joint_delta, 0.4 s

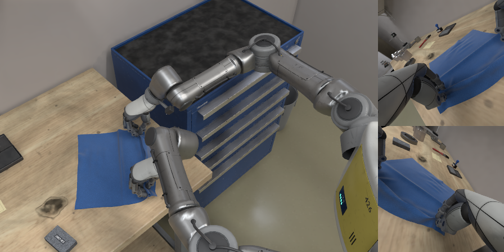R joints 52 70 -56 100 62 -53 34, 715 -382 927, -1 0 -100, 98 22 -1, 0, tips 18 47 132, 24 61 135, 6 60 134, -11 57 131. L joints 86 8 -68 64 -136 89 -97, 666 -163 926, 0 2 -100, -98 -22 0, 0, tips 18 -46 132, 25 -61 135, 6 -61 135, -11 -59 131. Torso joints 698. Camera 518 481 1964, 2 -65 -76, -100 -4 1

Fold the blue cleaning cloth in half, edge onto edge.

R527502509493528475486500t500505498i500495498m500499500r500500500 L523508512490518507481500t500495499i500503499m500502500r500501500
